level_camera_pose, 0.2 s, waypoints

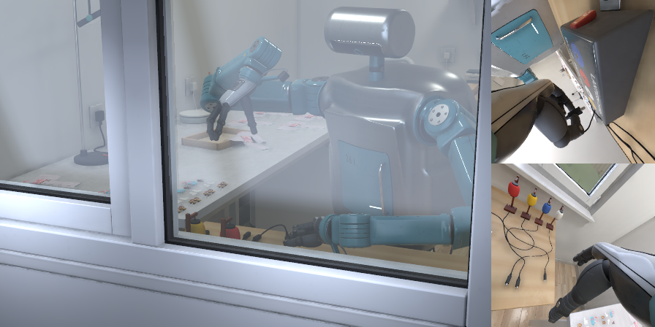R -34 445 2050, 0 100 0, -84 0 -54, 96, tips 15 -12 123, 21 106 124, 4 106 125. L 78 624 1732, -90 32 29, -30 1 -95, 1, tips 18 -34 106, 19 -57 107, 6 -43 68. Camera 703, 0 25 97, 100 1 0
R492611762500600500416500446096t500500500i500500500m500500500 L519656683410532529470501405001t500500500i500500500m500500500

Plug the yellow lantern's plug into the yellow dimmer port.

L519658683409529529470502405000t500499499i500502499
